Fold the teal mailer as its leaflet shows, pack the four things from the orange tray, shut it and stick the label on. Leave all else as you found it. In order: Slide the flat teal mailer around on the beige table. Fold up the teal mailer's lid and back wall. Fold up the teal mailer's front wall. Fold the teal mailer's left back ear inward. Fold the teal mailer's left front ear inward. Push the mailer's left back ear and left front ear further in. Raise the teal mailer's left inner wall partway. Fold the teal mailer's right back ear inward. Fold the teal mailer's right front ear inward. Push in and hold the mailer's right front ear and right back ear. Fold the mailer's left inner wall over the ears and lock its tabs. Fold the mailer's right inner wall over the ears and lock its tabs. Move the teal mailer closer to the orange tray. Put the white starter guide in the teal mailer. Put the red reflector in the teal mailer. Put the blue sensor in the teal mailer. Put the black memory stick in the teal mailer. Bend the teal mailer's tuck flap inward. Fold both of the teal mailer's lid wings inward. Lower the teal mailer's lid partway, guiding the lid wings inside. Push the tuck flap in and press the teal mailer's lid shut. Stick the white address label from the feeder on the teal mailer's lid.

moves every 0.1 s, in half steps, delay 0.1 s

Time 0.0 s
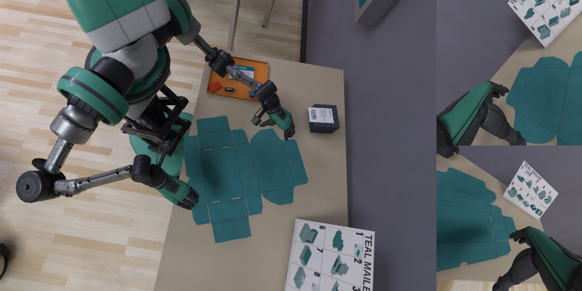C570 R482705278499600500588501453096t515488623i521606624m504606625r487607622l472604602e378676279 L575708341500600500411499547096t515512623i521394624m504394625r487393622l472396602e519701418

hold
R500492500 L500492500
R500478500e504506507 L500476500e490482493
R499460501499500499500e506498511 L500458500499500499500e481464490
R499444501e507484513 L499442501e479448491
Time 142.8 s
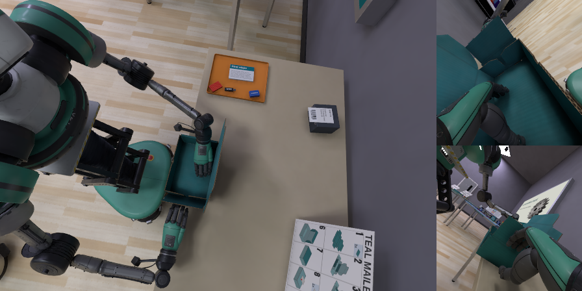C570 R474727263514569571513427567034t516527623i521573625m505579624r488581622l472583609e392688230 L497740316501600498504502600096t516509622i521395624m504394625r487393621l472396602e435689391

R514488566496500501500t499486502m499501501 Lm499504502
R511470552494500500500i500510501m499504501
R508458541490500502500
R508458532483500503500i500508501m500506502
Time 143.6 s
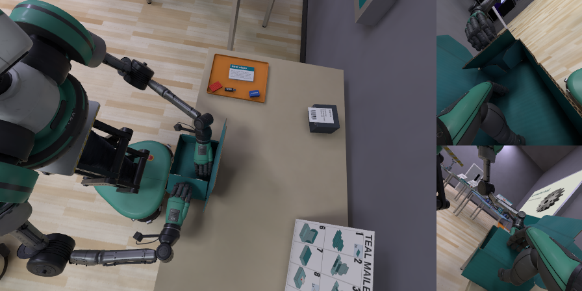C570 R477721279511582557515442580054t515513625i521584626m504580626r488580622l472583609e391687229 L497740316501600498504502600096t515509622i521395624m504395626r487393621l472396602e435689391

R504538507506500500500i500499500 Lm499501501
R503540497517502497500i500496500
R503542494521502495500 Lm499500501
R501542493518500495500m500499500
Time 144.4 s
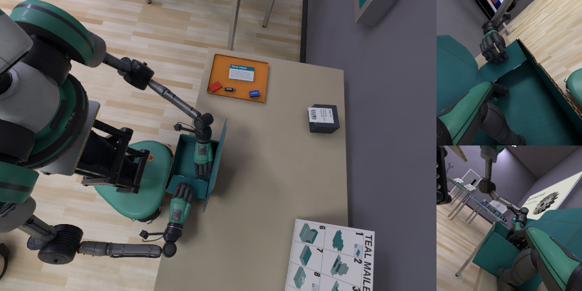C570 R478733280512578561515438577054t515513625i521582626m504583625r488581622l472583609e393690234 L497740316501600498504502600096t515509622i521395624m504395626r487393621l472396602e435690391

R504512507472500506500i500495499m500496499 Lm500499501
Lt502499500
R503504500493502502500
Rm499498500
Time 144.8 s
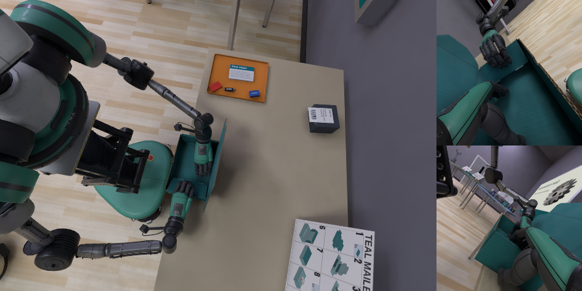C570 R478734281510585551516448584052t515513625i521580625m505580625r488581622l472583609e393689232 L497740316501600498504502600096t516509622i521395624m504394625r487393621l472396602e435690391

hold
hold
Ri500498501m500499501
hold
Ri500499501m500500501
Lm499499501
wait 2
Ri499498500 Lm499498500
Rm500500499
Ri499499499
hold
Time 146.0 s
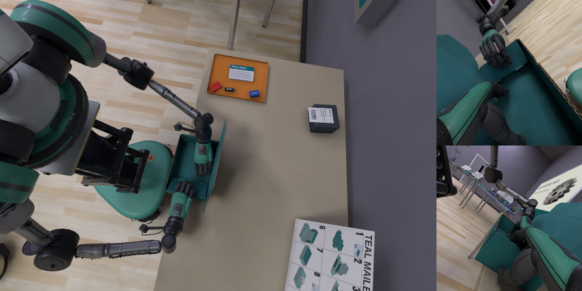C570 R478734281511585551516448584052t515513625i521580626m504580625r488581622l472583609e392689232 L497740316501600498504502600096t516508622i521395624m504394625r487393621l472396602e435690391

hold
Ri500498500m500499500
Lt502500501
Ri501498500
Lm498498501
Rm500498500
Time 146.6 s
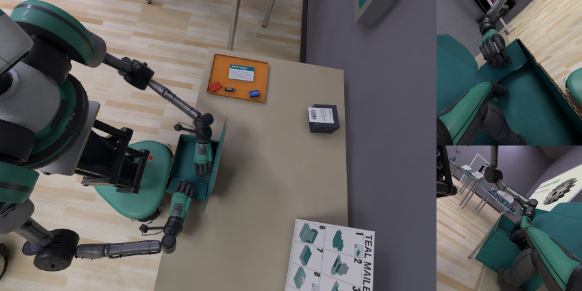C570 R478734281511585551517448584053t515513625i521581625m504581625r488581622l472583609e392689232 L497740316501600498504501600096t516508623i521395624m504394625r487393621l472396602e435689391

Ri500497500
hold
hold
Lt503500500
Lm499497501
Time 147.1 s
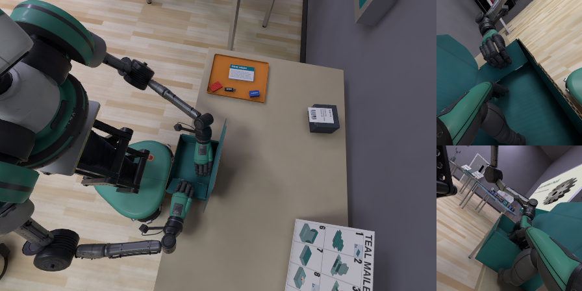C570 R478734281511586551517448584052t515513625i521580625m504581625r488581622l472583609e392689232 L497740316501600498504502600096t516508623i521395624m504394625r487393621l472396602e435690391

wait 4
Lt503500500
hold
Ri499497501
Lm498496500
Rm500498501
Ri500497500
hold
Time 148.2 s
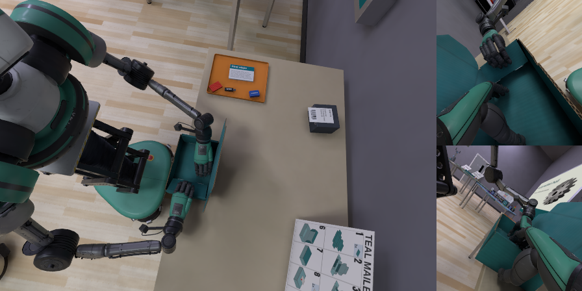C570 R478734281511585551517448584052t515513625i520580626m504580626r488581622l472583609e392689232 L497740316501600498504502600096t516508623i521395624m504394625r487393621l472396602e435690391

hold
Ri500498499m501499499
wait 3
Rm500499500
R501502499496500501500t500504500i500499500r500496500l500497500 Lm499496500
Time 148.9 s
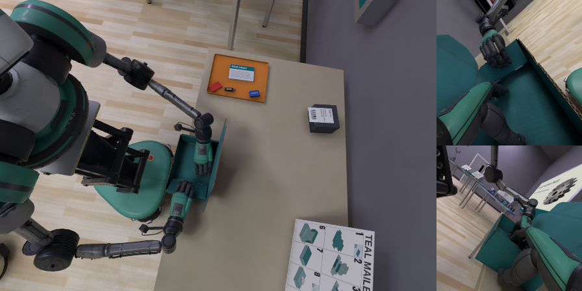C570 R478734281511586551517448584052t515513625i521580625m505580625r488581622l472583609e392689232 L497740316501600498504502600096t516508623i521395624m504394625r487393621l472396602e435689391

R501502504483500503500t500509500i501500500m499500500r500490500l500492500
R503504508472500506500t500506500i500497500m499498500r500494500l500494500
R503504508465500508500t501517497i500489499m500494499r500497500
R503506506462500508500t503530491i499482497m500491498r500495499
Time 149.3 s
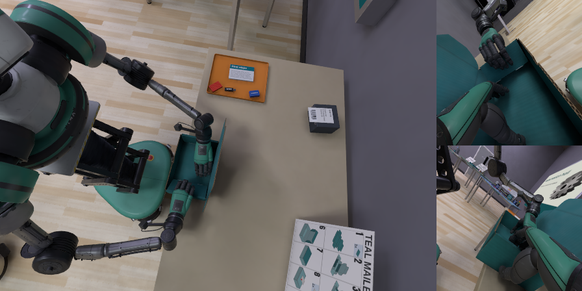C570 R478735281508593536518463591043t515519625i521577625m504578625r488575622l472576609e393687229 L497740316501600498504502600096t516508623i521395624m504394625r487393621l472396602e435689391

R501508504461500509500t504537486i499480495m500490497r500494499
R503508506461500509500t504533487m500493498 Lm498495500
R502506510462500508500t504534486i500484496m500489498r500496499l500495500
R503506511462500508500t504527490i500486498m500492500r500497500l500492500
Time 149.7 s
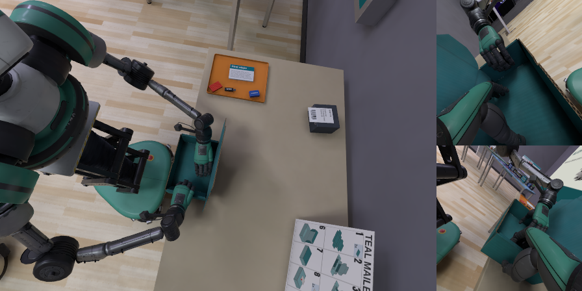C570 R478737280502600509520491598021t515531622i520566623m504567623r488569621l472575610e397684227 L497740316501600498504502600096t516509623i521395624m504394625r487393621l472396602e435690391

R503508511462500508500t503523492i500489498m500495500l500492500
R503512508465500508500t502516495i500494500m500499501
R501514504476500505500t501511497i500499501m500502501
Rt501508498i500503502m500503502
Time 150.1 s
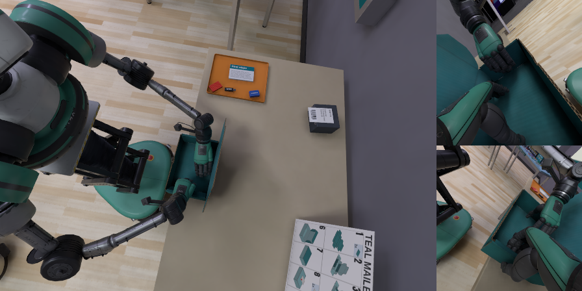C570 R478737281498599488520513597023t515527624i521565624m504566624r488567621l472568610e403683228 L497740316501600498504501600096t516508623i521395624m504393625r487393621l472396602e435689391

Rt500504499i500502501m500503501
Rt500502500i500502501r500501501 Lm499497501
Rt500499500i500501500
Rt500501500
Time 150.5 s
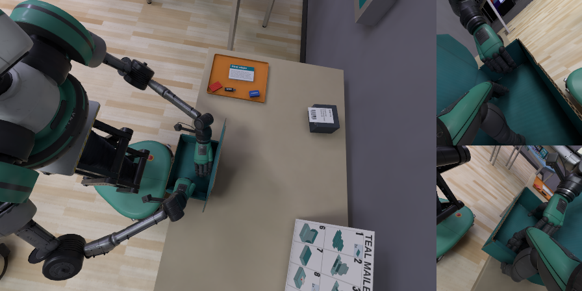C570 R478738281498599486520514597028t515526624i521569625m504569625r488568622l472567610e403683228 L497740316501600498504502600096t516508623i521395624m504393625r487393621l472396602e435690391

R501504499497500503500t501513497i500494499m500497499r500498499
R501504499494500503500t503527491i500487497m500494498r500496499
R501502496503500500500t505537483i499480493m501490496r500495499
R501504493517500497500t504535484 Lm499498500
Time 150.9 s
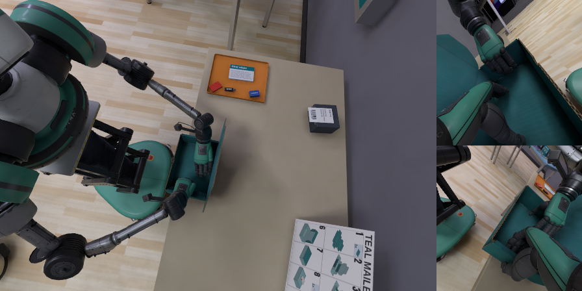C570 R478738280497599485520515597023t515529623i521567625m504568624r488567621l472567610e403683228 L497740316501600498504502600096t516508623i521395624m504393625r487393621l472396602e435690391

R500504492527500495500t504536483i499479493m501488496r500495499l500497500
R500504492534498494500t504532485r500495499
R501502496535498492500t504529487i500482494m500490497l500496500
R501502499537500494500i500486495m500495499r500497500l501496500
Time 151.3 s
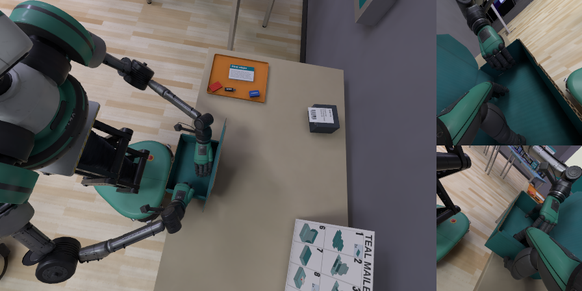C570 R477739278501600505520495598004t515540620i520559623m505559622r488561620l472564610e397683226 L497740316501600498504502600096t516510622i521395624m504394625r487393621l472396602e435690391

R503504497537500494500i500485495m500494499
R501506496537500494500t504525488i499484494m500493498r500497500l500497500
R501506496525500494500m500492497r501496499l500497499
hold
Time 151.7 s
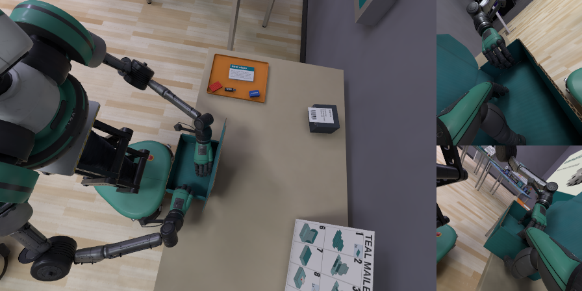C570 R477739278506596526518473595003t515540621i520558624m505559623r488560621l472564610e394685227 L497740316501600498504502600096t516509623i521395624m504393625r487393621l472396602e435689391

R503506500506502500500l501495499 Lm500497501
Rt503525488l501497500
Lm500498501
hold
R504504501503504500500t502517493i500489496m500495498l501497499
R503504506494504503500t501505498i500497499m500498499r500499500l500499500
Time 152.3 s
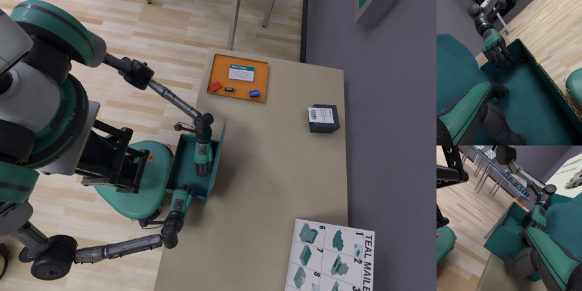C570 R477739278505596526517474595003t515540621i520558624m504559623r488559621l472563609e394685227 L497740316501600498504502600096t516508623i521395624m504393625r487393621l472396602e435690391

R504502510483504503500t500499500i500501500m500501500r500501500l500501500
R504502513476504505500t500499500i500501500m500501500r500502500l500502500 Lm499498501
R504502513469502506500m500501500l500502500
R504500510468502508500r500501500
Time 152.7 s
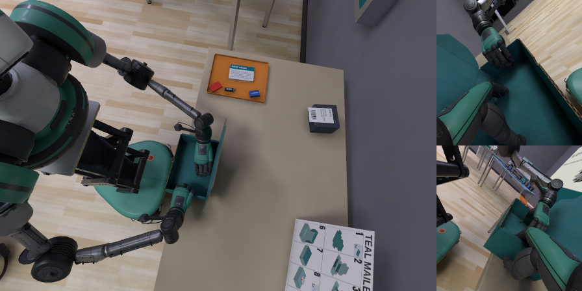C570 R477739278503599512520487597008t515537621i520560624m504560623r488561621l473564609e396684226 L497740316501600498504502600096t516509623i521395624m504394625r487393621l472396602e435690391

R503498508468500508500
R503498508466500506500
R504498507469500506500t500504499m500499500
R504496507480500503500t501505499
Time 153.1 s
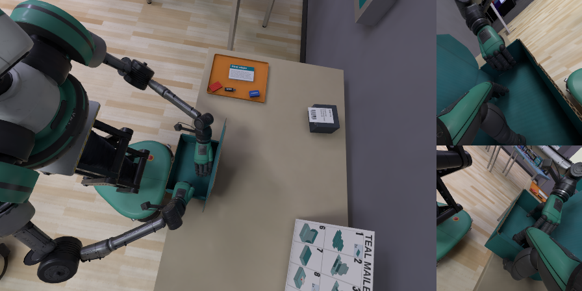C570 R477739279498599488519512597010t515536622i520560624m504560623r488561621l472564609e402682227 L497740316501600498504502600096t516509623i521395624m504394626r487393621l472396602e435690391

Rt501506498 Lm499498500
R503498503
Rt501507497
Rt501507497
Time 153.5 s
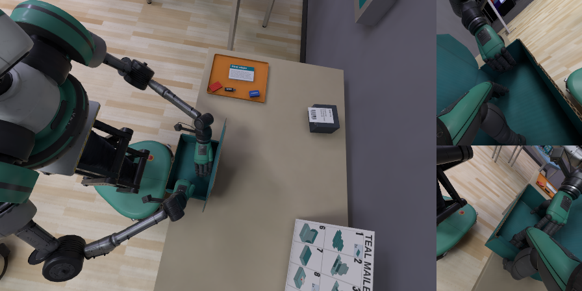C570 R477739279497598483519518597009t515536621i520560624m504559623r488561621l472564609e403682227 L497740316501600498504502600096t516509623i521395624m504393625r487393621l472396602e435690391

Rt501507497
Rt501503500i501502501m500503502r499501501l500499500
Rt500494503i501498501r499497501l500495500
Rt500493503
R504498501508500500500i500496500r500495500l500495500
R503500497520500497500i500495500r500494500l500495500
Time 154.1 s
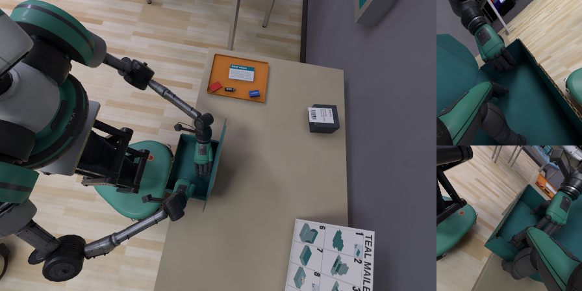C570 R477738279497599485519516597015t515530624i521558625m504562625r487558622l472560609e403682227 L497740316501600498504502600096t516509623i521395624m504393625r487393621l472396602e435689391

R500504492528500494500i500495500r500494500l500495500
R498504490534500494500i500495500r500494500l500495500
R500504489534500494500t501511497i499495498m500497499r501498499l500499500
R500506489534500494500t503527490i499488494m500493497r501500499l500501500 Lm499499501
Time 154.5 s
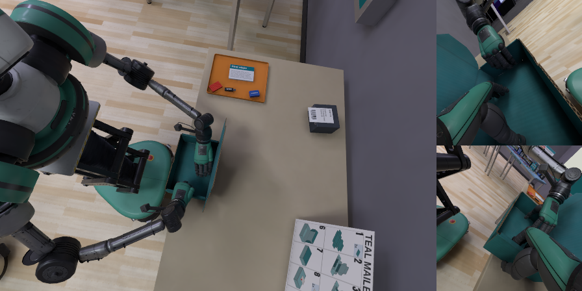C570 R477738279502600506519494598012t515531624i521554626m504562625r487554623l472554609e397683226 L497740316501600498504502600096t516509623i521395624m504393625r487393621l472396602e435689391

R501508487534500494500t505538482i498481490m500490496
R501506487535500495500t505535482i499480489m500492496r501494497l500499499
R501506490525502497500t504533483i497477488m500493497r501491496l501495498
R501504493513502498500
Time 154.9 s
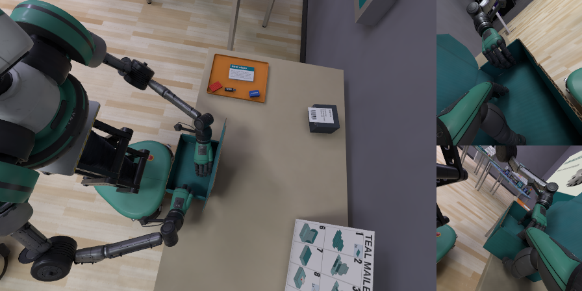C570 R477739278506596527518473595004t515537623i521555625m504556623r488555622l472559609e394685227 L497740316501600498504502600096t516509623i521395624m504393625r487393621l472396602e435689391

R503504494
Ri498477489l501495499 Lt502500500
hold
hold
R503504497494504503500t504530485i499480490m500495498r501493497 Lm500500501
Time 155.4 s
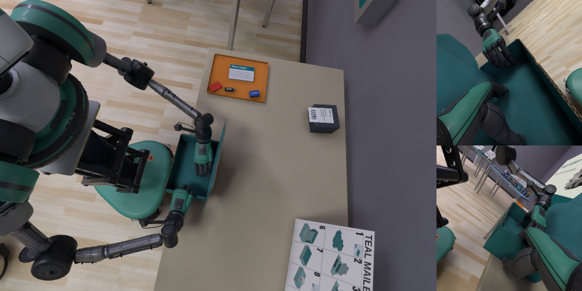C570 R477739278505596526517473595004t515537623i521555625m504556623r487555622l472558609e394685227 L497740316501600498504502600096t516508623i521395624m504393625r487393621l472396602e435689391

R503504500482504505500t503525489i499483492m500496499l502495499
R503506500475504506500t502521491i500484493m501497499r501494497
R503506503470504505500t502519493i501486494 Lm500501502
R504508501468504508500t502517494i501485494m501498499l501497499
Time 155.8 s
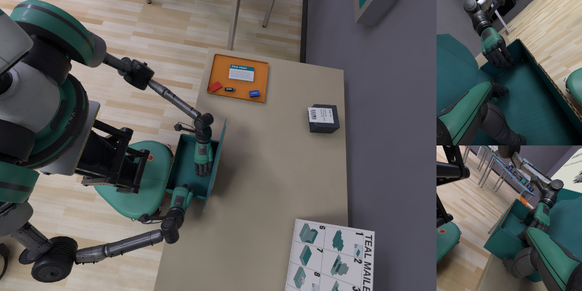C570 R477739278503599510519489598004t516536623i522555625m505556623r488555622l473556609e397683226 L497740316501600498504502600096t516509622i521395624m504393625r487393621l472396602e435690391

R501510501465502508500t501516494i498486494m500499499r500496498
R501510501465502508500t501516495i498487495 Lm499501501
R501510499466502506500i499488495r500497499
R501510499477502506500t501515494l499501500
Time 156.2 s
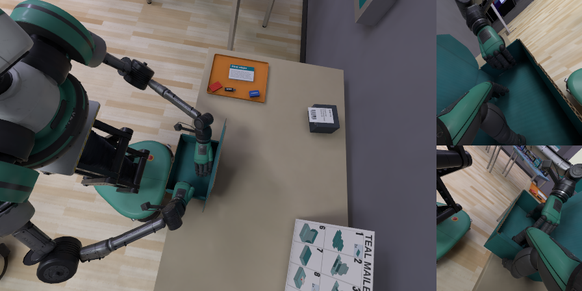C570 R477739279498599488519513597005t515535624i521554625m505556623r487554621l473554608e402682227 L497740316501600498504502600096t516509622i521395624m504393626r487393621l472396602e435690391

R501510496t501515495m500500501r501498499
Ri498489496
Ri498490496r500499500
hold
Rr500499500
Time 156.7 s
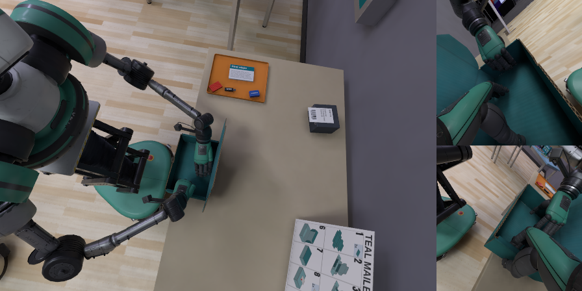C570 R477739279497599484520516597005t515535624i520554625m505556624r487554621l472555608e403682227 L497740316501600498504502600096t516509622i521395624m504393626r487393621l472396602e435690391

R501510493493500502500t501513496i500492497 Lm500501500
R501510496483500503500t500511496
R501512496479500505500t500510497i500493498m500501500
R501512496482500505500t500509497r500499500l500501501 Lm500502501
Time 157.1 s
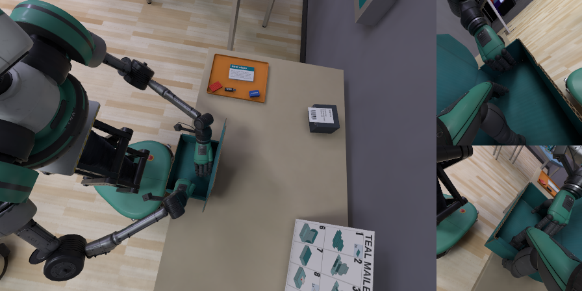C570 R477739279496597476519524595006t515535624i521555625m505556624r488554621l472555609e405682228 L497740316501600499504501600096t516509622i521395624m504393625r487393621l472396602e435689391

R501512493489500503500t500509497i500494498
R501510493t500508498
Rl500499500 Lm500502502
Rm500501501
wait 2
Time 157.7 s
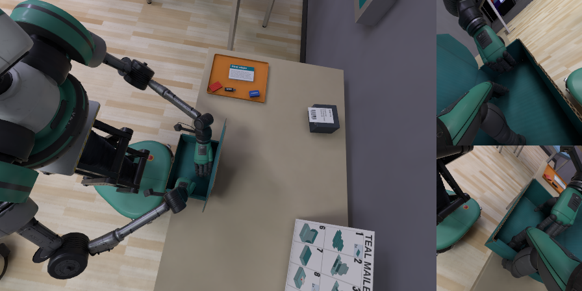C570 R477739279495596473519528594007t515534624i521555625m504558625r487555622l472555609e406682229 L497740316501600498504502600096t516509622i521395624m504393625r487393621l472396602e435690391

Ri499494498l500499500 Lm500503502
hold
hold
Rr500500501
hold
hold
Rt500507498r500498499
Lm501503501
hold
hold
Lt501499500
Lm500503501
hold
hold
hold
hold
hold
Lm500504502
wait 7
Lm500505502
hold
hold
Lt501499500
hold
Lm501505501
hold
hold
Lt500499501
hold
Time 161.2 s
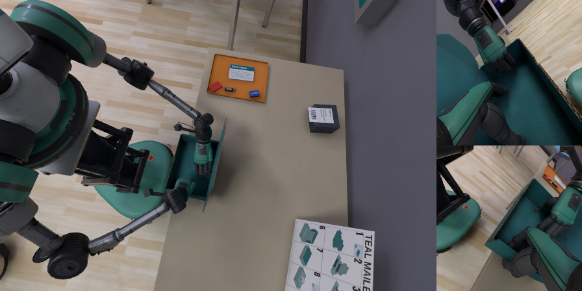C570 R477739279495596473519528594007t515534624i521555625m504558625r487555622l472554609e406682229 L497740316501600498504502600096t516510623i521395624m504394625r487393621l472396602e435690391

hold
hold
hold
Lm500505502
Lt500499500
hold
hold
Rt500508497r500499500
Lm501505502
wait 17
L496516504506502503500t499496502r500501500
L496490507506508503500t499486503i500506501m500507501r500507500l500504502
L495460509506514503500t499482502i500511501m500512500r500512500l501509504
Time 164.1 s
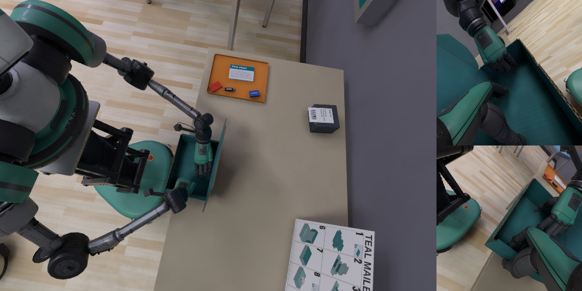C570 R477739279495596473519528594007t515534624i521555625m504558625r487555622l472554609e406682229 L497740317501600499505501600095t515506624i521396625m504395626r487395621l472397603e435689392

L496426510503520500500t500487500i500512500r500512500
L493410513501520501500t500492499i500511500m500510499r500512500
R499508496 L488414530501518501500t500492499i500512500m500512500r500513500l500505503
L481424551501512501500t500491500i500513500m500512500r500512500l500510503
